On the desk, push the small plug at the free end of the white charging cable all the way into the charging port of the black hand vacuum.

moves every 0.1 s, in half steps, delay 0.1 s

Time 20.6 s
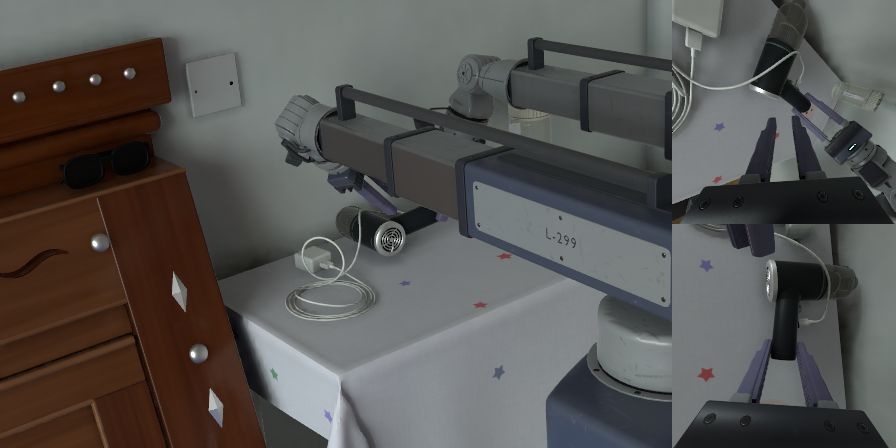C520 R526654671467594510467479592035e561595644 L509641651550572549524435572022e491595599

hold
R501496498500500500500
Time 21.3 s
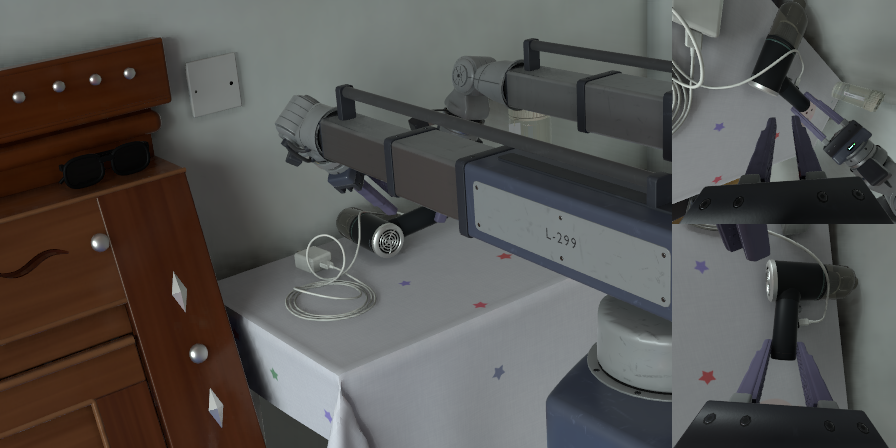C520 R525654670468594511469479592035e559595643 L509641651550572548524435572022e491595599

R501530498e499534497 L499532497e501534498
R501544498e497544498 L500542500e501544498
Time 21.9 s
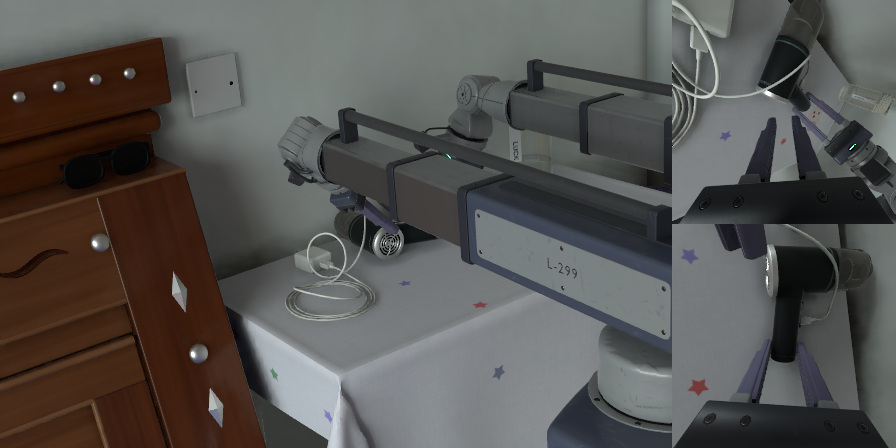C520 R526662671466594511470479593035e560604643 L509649651550572548524435572022e491604599

hold
hold
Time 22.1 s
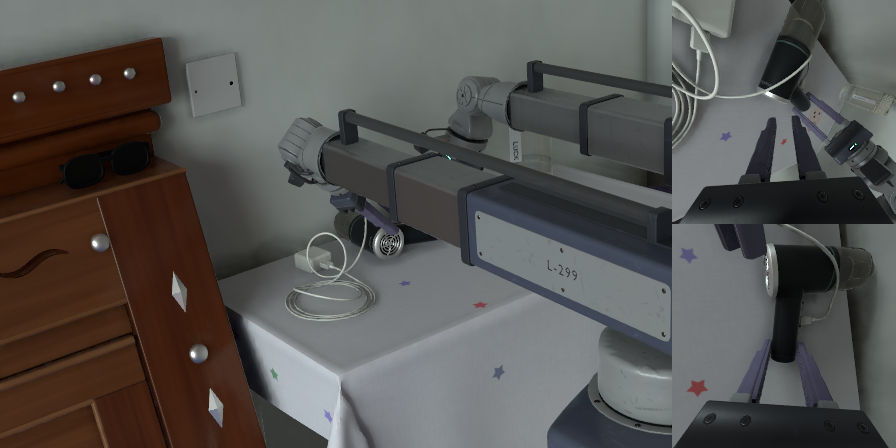C520 R526662671466594511470479593035e560604643 L509649651550572548524435572022e491604599

R499502497502498497517
hold
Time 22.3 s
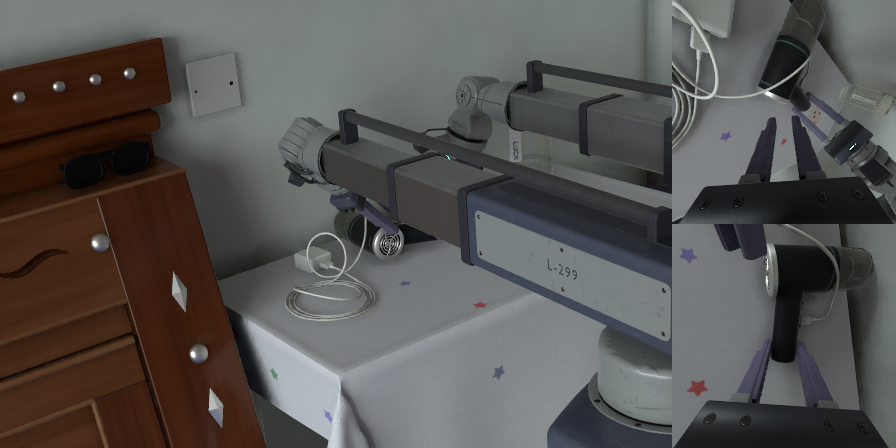C520 R525662671467594511470479593035e560604643 L509649651550572548525435572022e491604599

hold
hold
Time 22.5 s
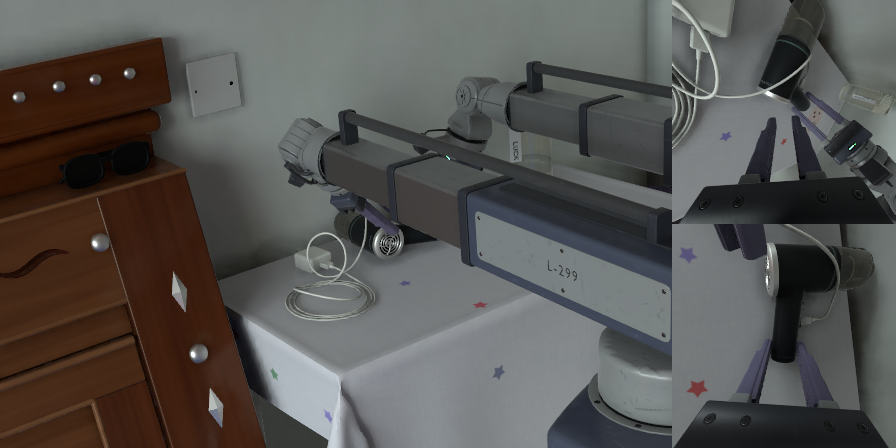C520 R525663671467594511469478593045e559604642 L509649651550572548524435572022e491604599

hold
hold
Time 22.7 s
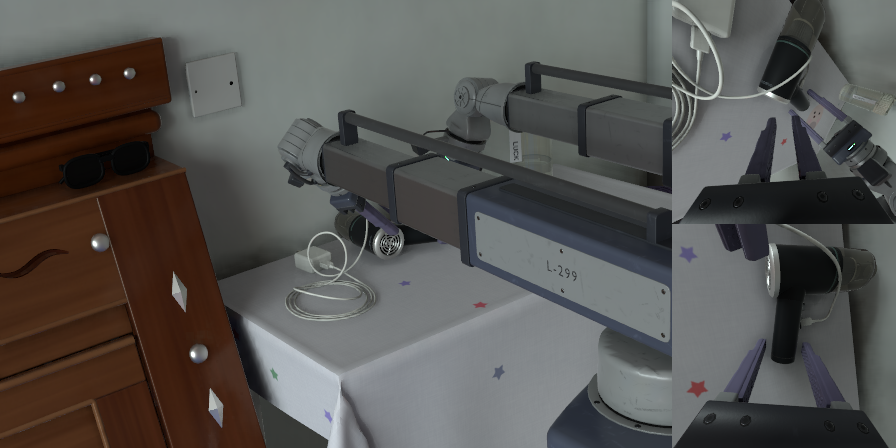C520 R525663670468594511469478593052e559604642 L509649651550572548524435572022e491604599

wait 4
R501496498 L500494500
R501486498e500488500 L500486500e501488498
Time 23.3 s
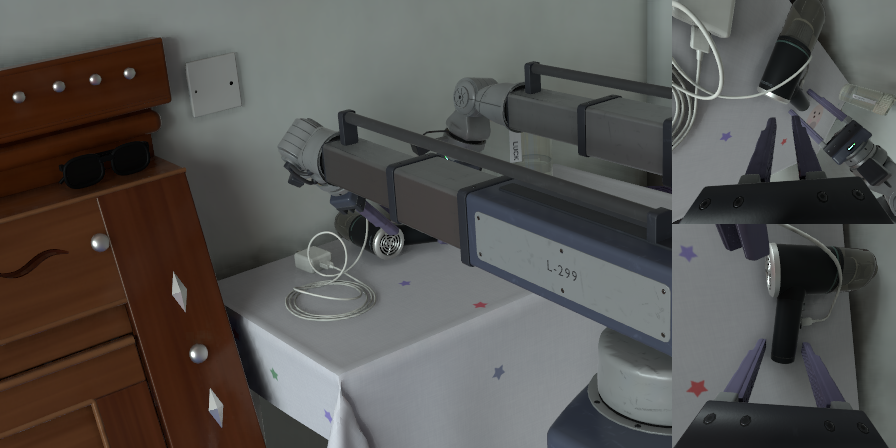C520 R525663670468594511469478592052e559604642 L509649651550572548524435572022e491604599

R501470498e500474500 L501470498e501474498
R500454500e500460500 L501454498e499460497
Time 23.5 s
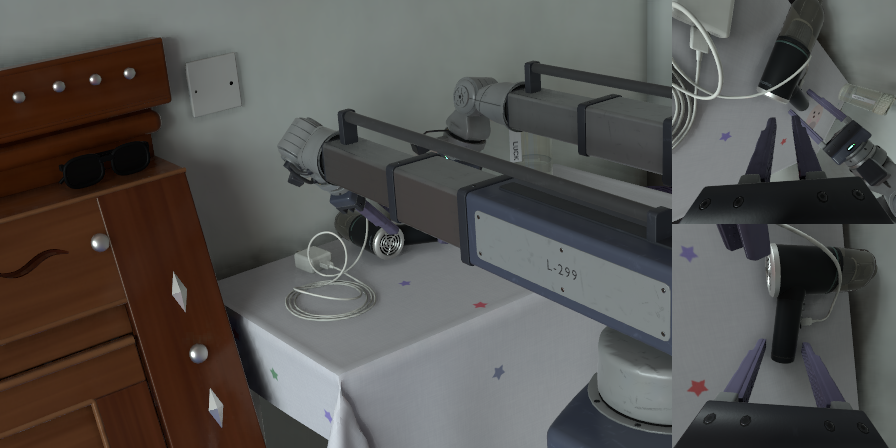C520 R525662670468594511469478592052e559603642 L509648651550572548524435572022e491603599

R500440500e503452499 L501440498e498452496
R500434500e507450497 L500434500e496450495
